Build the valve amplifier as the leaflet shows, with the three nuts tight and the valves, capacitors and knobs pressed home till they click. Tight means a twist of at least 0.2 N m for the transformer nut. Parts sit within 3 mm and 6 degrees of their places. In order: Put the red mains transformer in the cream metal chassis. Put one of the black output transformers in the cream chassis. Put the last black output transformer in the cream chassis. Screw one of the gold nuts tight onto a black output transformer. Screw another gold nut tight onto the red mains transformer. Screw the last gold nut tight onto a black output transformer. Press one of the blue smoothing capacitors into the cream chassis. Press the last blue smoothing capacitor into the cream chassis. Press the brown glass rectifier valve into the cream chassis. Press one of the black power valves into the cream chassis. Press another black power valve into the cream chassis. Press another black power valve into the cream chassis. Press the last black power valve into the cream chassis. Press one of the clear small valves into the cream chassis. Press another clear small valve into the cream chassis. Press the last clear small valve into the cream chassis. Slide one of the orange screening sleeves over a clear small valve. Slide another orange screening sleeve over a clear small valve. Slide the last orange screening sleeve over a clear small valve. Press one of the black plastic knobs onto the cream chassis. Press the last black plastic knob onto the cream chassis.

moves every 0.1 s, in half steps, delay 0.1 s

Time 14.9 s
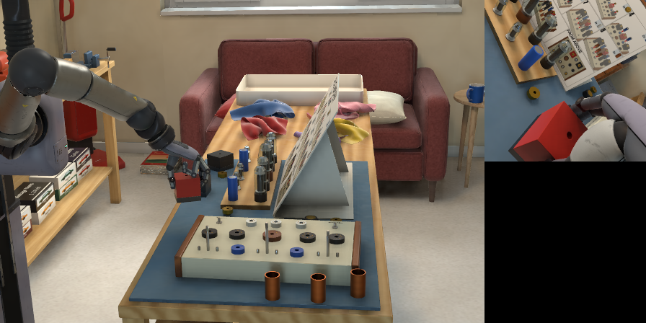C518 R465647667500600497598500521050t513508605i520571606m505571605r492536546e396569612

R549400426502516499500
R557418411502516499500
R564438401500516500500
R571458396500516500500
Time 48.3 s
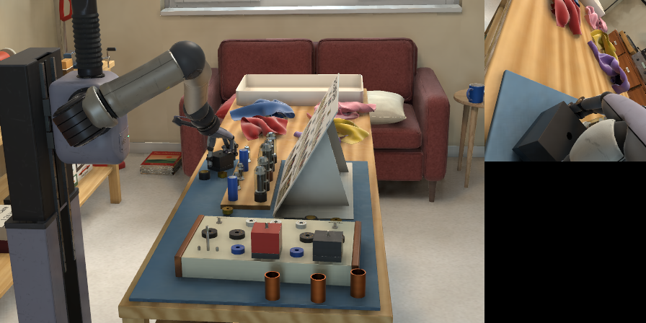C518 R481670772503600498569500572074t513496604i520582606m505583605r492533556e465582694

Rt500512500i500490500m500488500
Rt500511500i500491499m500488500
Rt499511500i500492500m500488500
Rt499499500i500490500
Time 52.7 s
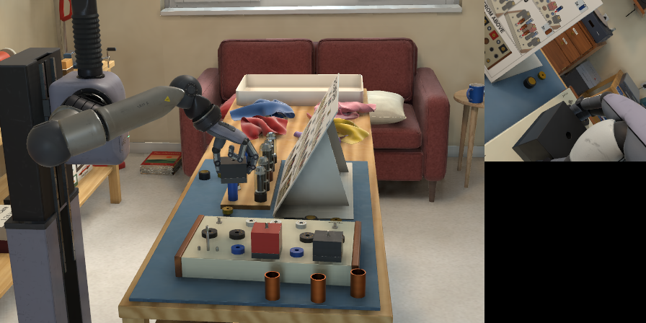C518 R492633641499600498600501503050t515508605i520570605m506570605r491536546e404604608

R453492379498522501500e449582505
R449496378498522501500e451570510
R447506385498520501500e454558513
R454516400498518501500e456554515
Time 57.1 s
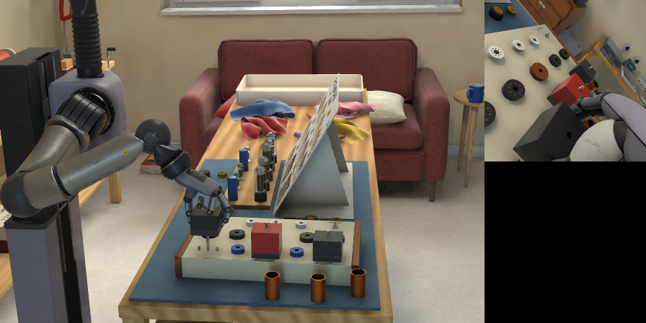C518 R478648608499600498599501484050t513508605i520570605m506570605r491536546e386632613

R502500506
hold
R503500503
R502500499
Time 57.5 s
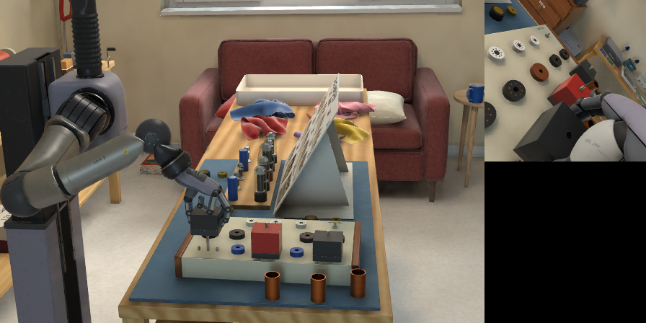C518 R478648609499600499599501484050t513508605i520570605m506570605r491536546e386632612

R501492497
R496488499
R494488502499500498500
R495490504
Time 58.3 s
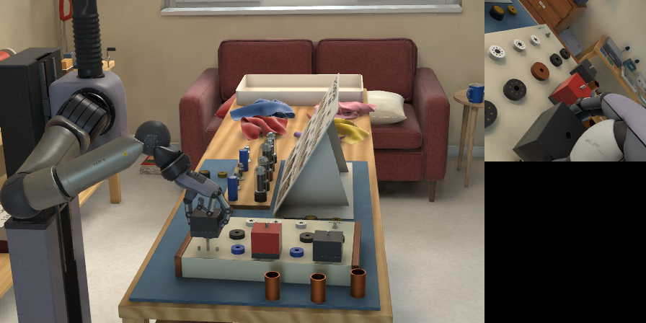C518 R478649608499600499599500484050t513508605i520570605m506570605r491536546e386632613

R505492503
R504492501
R503492497
R499492496
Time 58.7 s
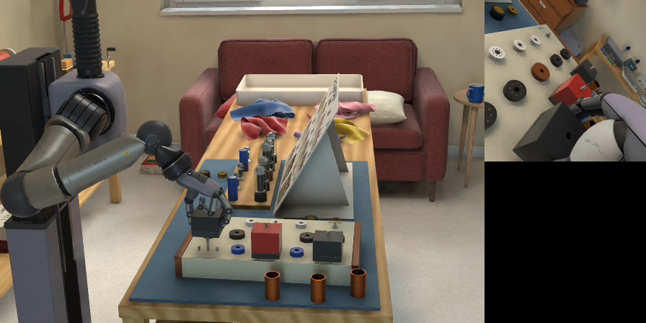C518 R479649609499600499599501484050t513508605i520570605m506570605r491536546e386632612

R496492495
R493492498
R492492503
R495494504
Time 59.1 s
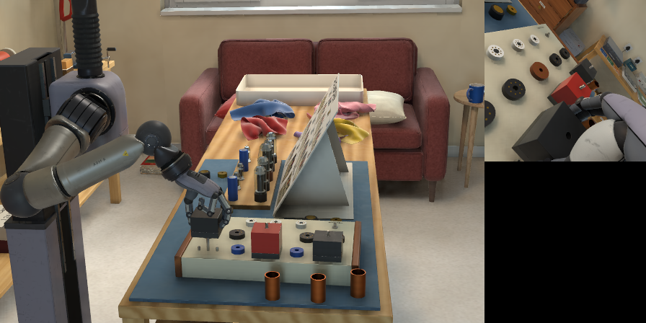C518 R478649608499600499599501484050t514508605i520570605m506570605r491536546e386632613

R499496504500500500500
R502496506
hold
hold
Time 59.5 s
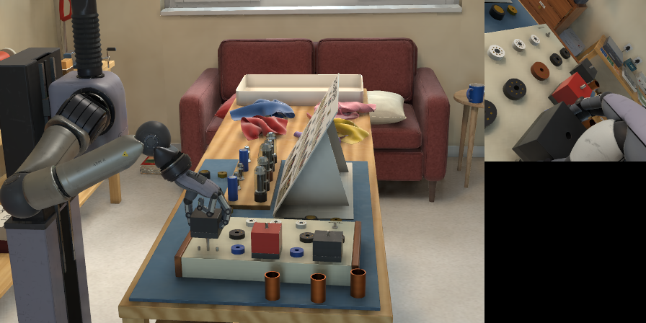C518 R478649608499600499599501484050t514508605i520570605m506570605r491536546e386632613

hold
R501506502
R501518502
R501528502e494516506
R499526503
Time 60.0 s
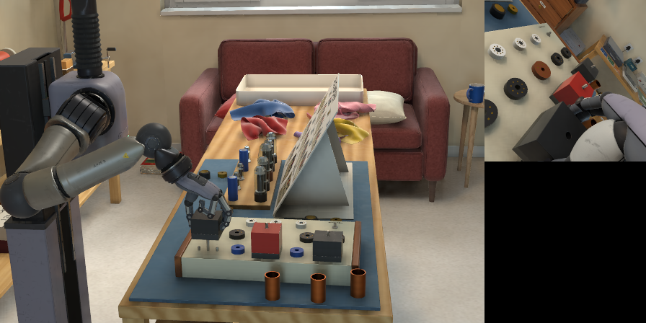C518 R478651608499600499599501484050t513508605i520570605m506570605r491536546e385632613

R499520503
R499514504
R499512504
R499510504
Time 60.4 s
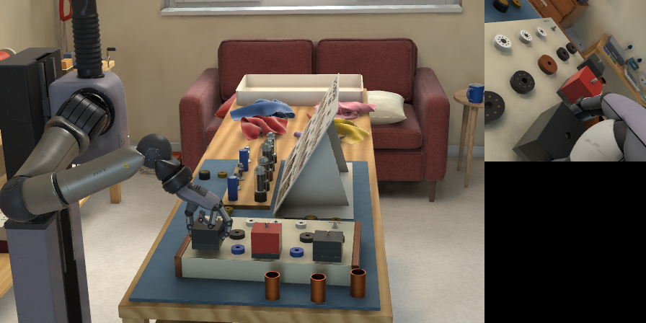C518 R478656608499600499599501484050t513508605i520570605m506570605r491536546e384635614

R499510503
R499508503
R499504503
hold
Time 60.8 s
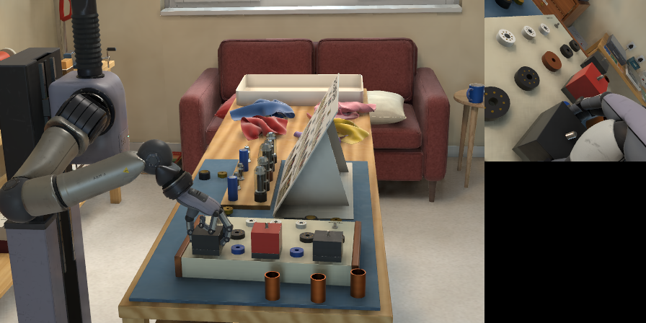C518 R478659608499600499599501484050t513508605i520570605m506570605r491536546e384635614

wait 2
R499504503t501520497i500490499m499489498
Rt500499500i500499500m500499500
Rt500499500i500502500m500501500
Rt500498500i500503500m500502500
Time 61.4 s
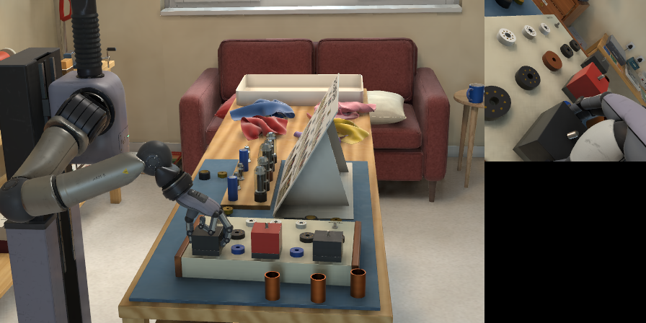C518 R478659608500600499599500484053t513506605i520571605m506571605r491536546e383635614

Rt500497500i500503500m500503500
Rt500492499i500507500m500507500r500499502
R501498502t500492500i500508500m500510500r500499504
Rt500496500i500504500m500506500r500500505
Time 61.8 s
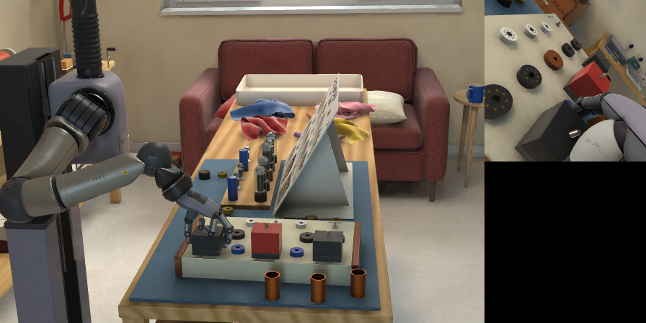C518 R478659608499600499599501484064t513501604i520578605m506577606r491536547e383636615

Ri499500500m500500499r500499505
Rt500502500i500498500m500498500r500499504
Ri500499500r501499503
Rr501499502
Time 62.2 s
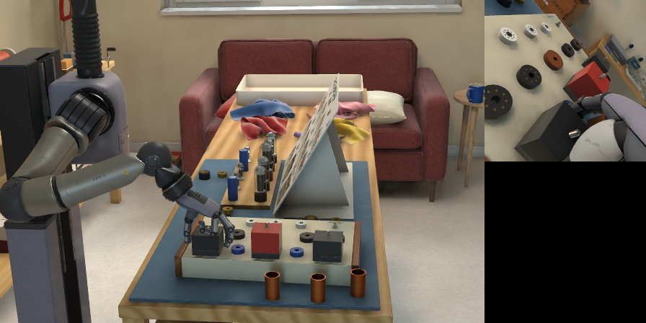C518 R478659608499600499599501484068t513499604i520579605m506580605r491534554e383635615

R503482501
R503458501r500500501
R511430509500496500500
R526414521500488500500
R549422540500480500500
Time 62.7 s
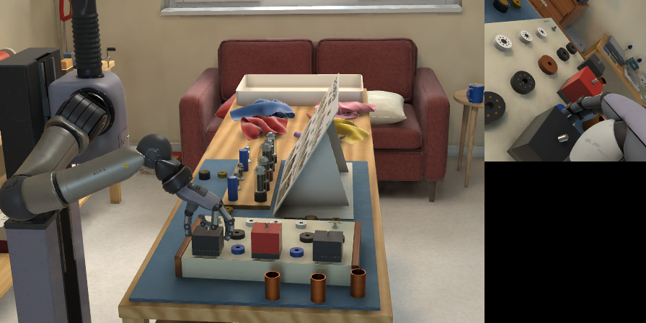C518 R479654609499600499599500485067t513500604i520579605m506580606r492534555e385633613

R573446560498476501500
R591474575498474501500
R599492583500472500500
R604500585499472498500
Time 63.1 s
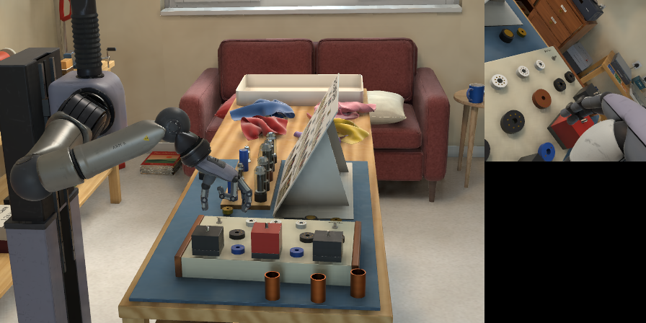C518 R490643617499600498600501498067t513500604i520579605m506580606r492534555e395619608

R604504585499472498500
R606504585499472498500
R605504581499472498500
R604504579499472498500
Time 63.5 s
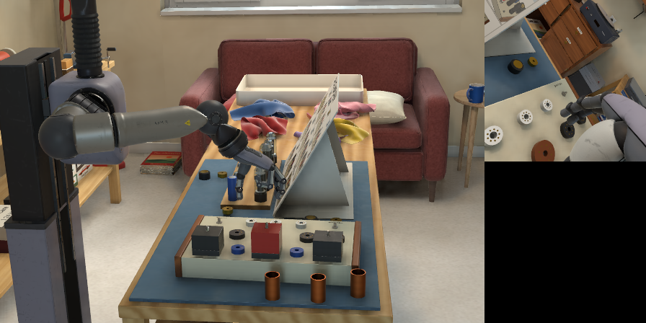C518 R508643631499600497599501515067t513500604i520579605m506580606r492534555e412598609

R605502581499472498500
R605506581501472497500
R606514583501472497500
R603530580501472497500
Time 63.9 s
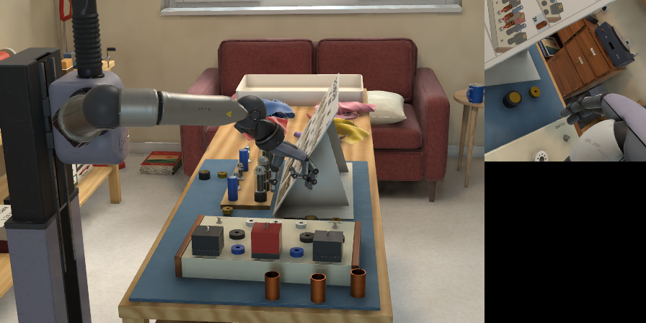C518 R526644645500600497595501531067t513500604i520579605m506580606r492534555e433589618

R598546577499472498500
R584562569499474498500
R571574561499474498500
R551580544499480498500
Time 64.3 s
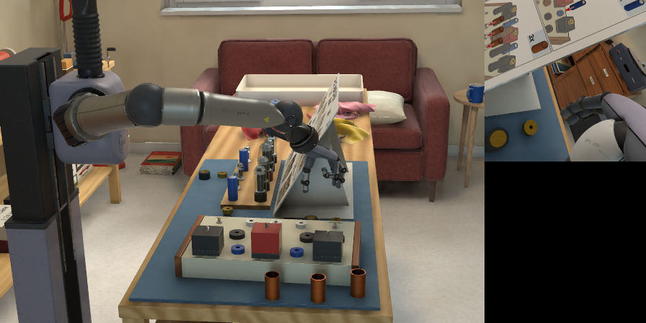C518 R543650658500600497589501546067t513500604i520579605m506580606r492534555e451593630

R527576525499486498500
R510558509
R501532504
R499512503
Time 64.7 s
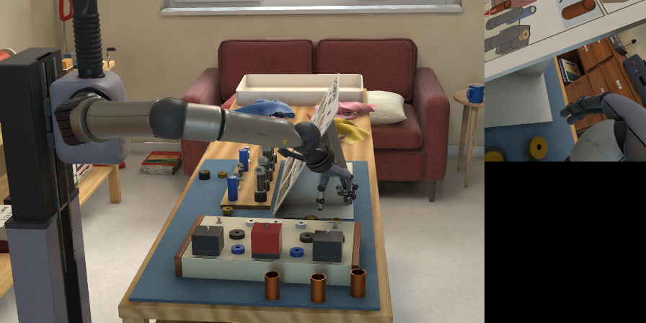C518 R550664664501600497584501555067t513500604i520579605m506580606r492534555e460602637

hold
hold
R498498501
hold
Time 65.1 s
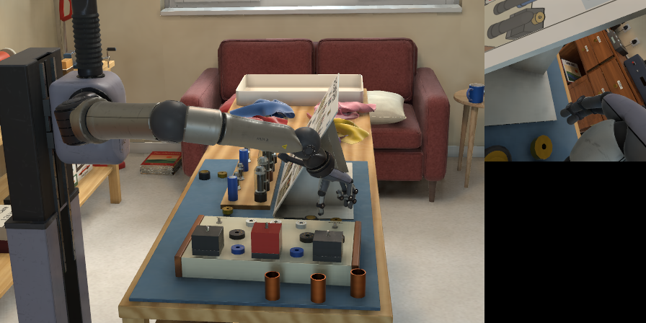C518 R550665664501600497584500555067t513500604i520579605m506580606r492534555e460603637

hold
R498498501
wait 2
R497518499t500509500i500492500m500492500e501520496
R499536496t499512500i500488500m500488500e501528497
R499540496m500489500
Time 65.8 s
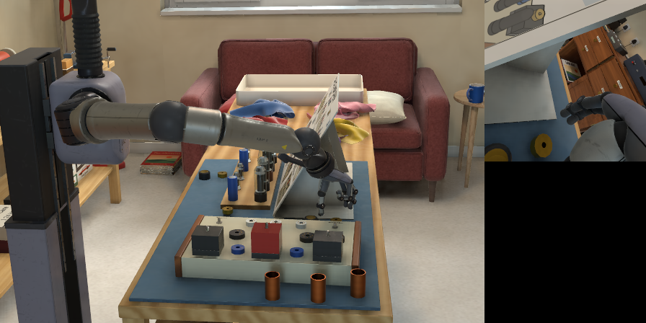C518 R550666664502600497584500555063t513501604i520577605m506578606r492534555e460603636

R500526500t500509500i500497500m500496499r500500499
R501514502t500502500i500498500m500498500r499500500
R499510503t501509499i500494499m500495499r500500499
Rt501520496i499488498m499488497r500500498
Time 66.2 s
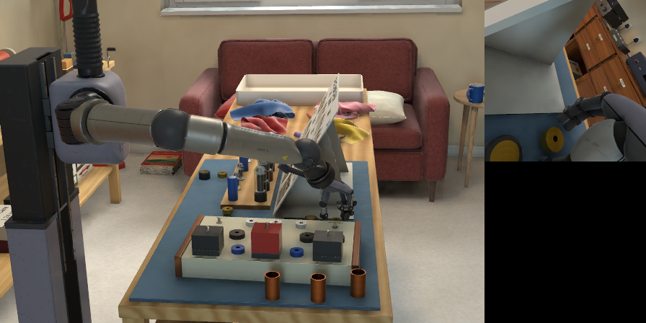C518 R550672663502600497584500555042t513513604i520568605m506568605r492534555e460607637

Rt500498500i500501500m499500500r500500501
R498500501m500504501
Rt499487502
Rt500494500
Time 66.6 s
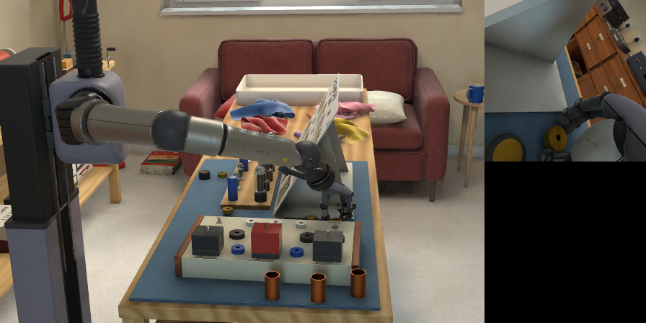C518 R550673663501600497584500555035t513517604i520565605m505564605r491534555e460608637

R499498503t500505500i500496500m500496500
Rt500513500i500488500m500488500
Rt500509500i500491500m500491500
Rt500506499i500498499m500498499r500500499
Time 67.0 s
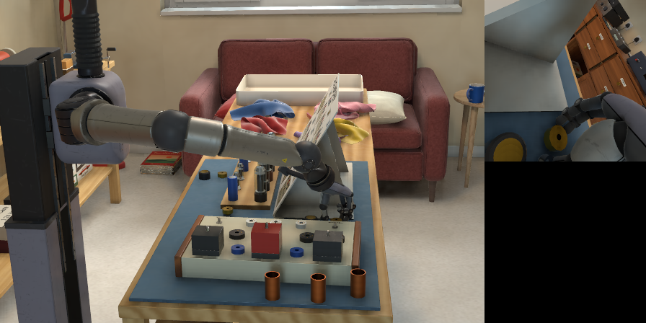C518 R550673663501600497584500555031t513517605i520562605m505561605r491534556e460608637

Rt501512497i499495499m500495498r500500497
Rt502517495i499492498m500493497
R499494503t501511497i499493499m500493498
R498476501t501511497r500500498
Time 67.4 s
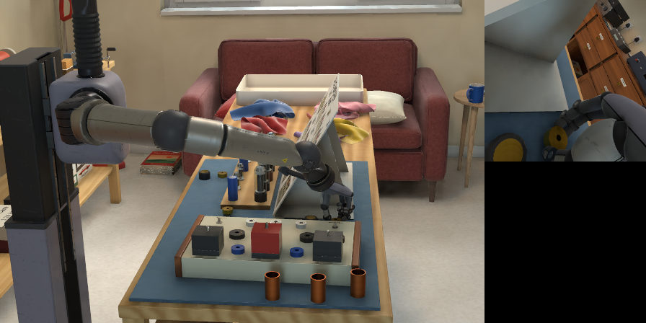C518 R550673663501600497584500555020t513525604i520557605m505557604r491534553e460608637

R496452501502498499500r500500498
R496420501502492499500t501512496i499493498r500500498
R496396501500486500500t501513496m500493498r500500498
R497378499500482500500i499492498m500492498r500500498
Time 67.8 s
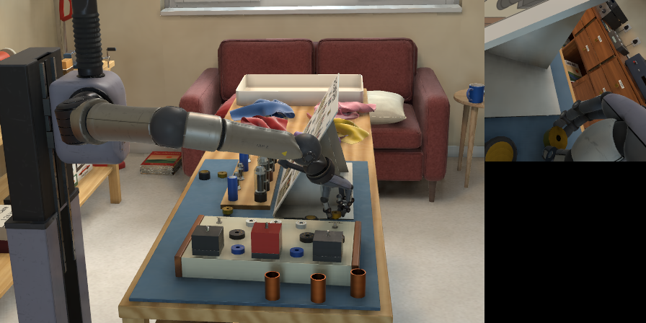C518 R550666663502600498583500556020t513524604i520557605m505557604r491534551e459605636

R496372495500480500500t501514496r500501498
R487386485500480500500r500501498
R479408475500482500500t501515496m499492497r500501498
R480442479
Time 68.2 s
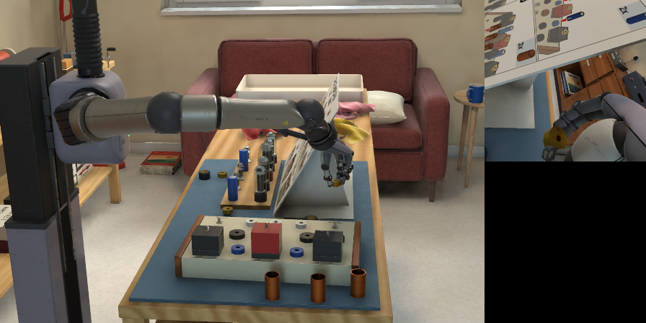C518 R549646662502600498576500565019t513524604i520556605m506556605r491535549e459597636

R488472489500494500500t501516495r500501499
Ri499492498
Rm500491497
R499498503t501517495
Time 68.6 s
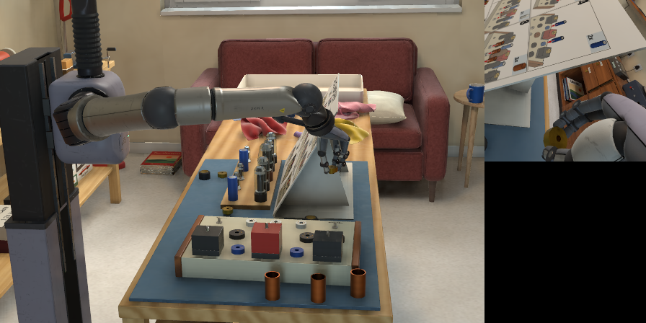C518 R547639659502600498573500569019t513524604i520556605m505556605r491536547e457595635

Rt501517494 B500499500
Ri499491497 B500493500
B500481500
B501467500
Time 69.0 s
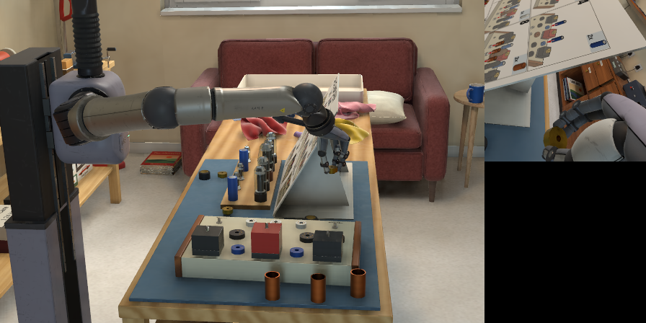C518 R547639658502600498573500569019t513525604i520556605m505556605r491536547e457595634

B501455500
B501445500
B501439500
B501436500
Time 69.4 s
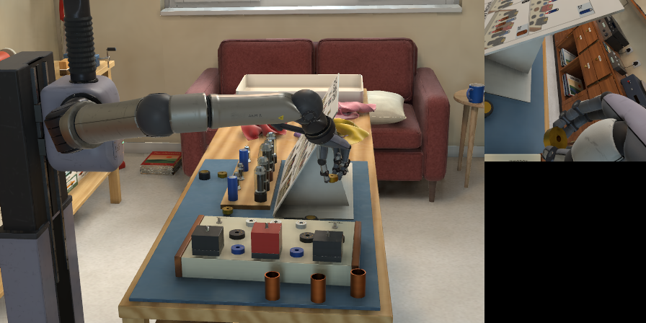C518 R545639641502600498573500569019t513524604i520556605m505556605r491536547e455595617

B501437500
B501441500
B501448500
B500458500
